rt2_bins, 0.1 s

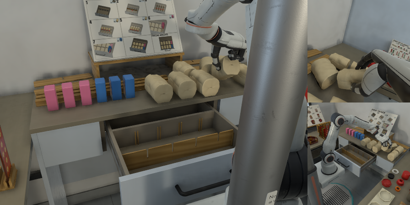R 658 -305 243, 29 -26 -92, 0 -96 28, 51, tips 22 28 177, 33 99 177, 9 101 178, -14 58 86, -30 57 78. Base. Camera -231 335 583, 85 -30 -44, -34 -94 -1

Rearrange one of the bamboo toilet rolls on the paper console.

0 129 127 126 128 128 128 188 128 128 128 128 128 128 128 128 128 128 128 126 128 128 127 128 128 128
